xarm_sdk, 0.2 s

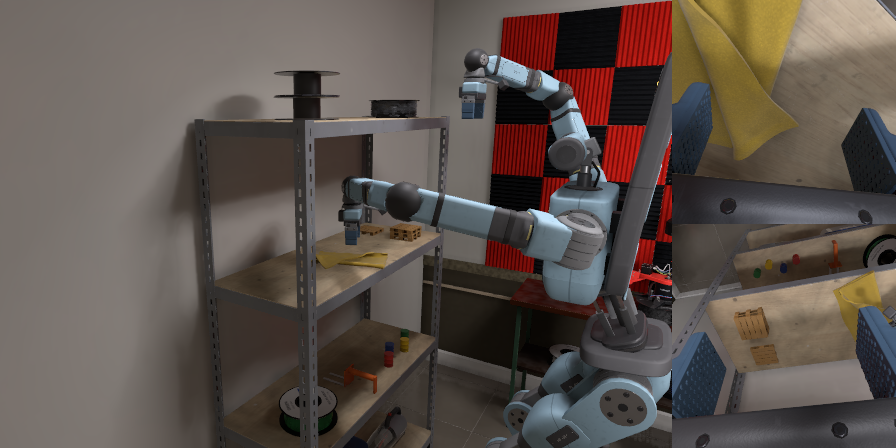R 427 -64 1607, 0 0 -100, 0 100 0, 94. L 725 215 1203, -1 1 -100, -43 90 1, 94. Camera -86 1550 1621, 54 -81 -23, -84 -55 0
right.set_servo_cartesian([427.5, -63.7, 1607.0, 179.9, 0.0, 179.9])
right.set_gripper_position(850)
left.set_servo_cartesian([725.2, 215.2, 1203.1, 179.4, -0.1, -154.6])
left.set_gripper_position(846)

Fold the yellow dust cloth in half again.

right.set_servo_cartesian([428.1, -63.9, 1606.8, 179.9, 0.0, 179.9])
left.set_servo_cartesian([730.6, 230.3, 1206.9, 179.7, 0.1, -153.3])
left.set_gripper_position(850)
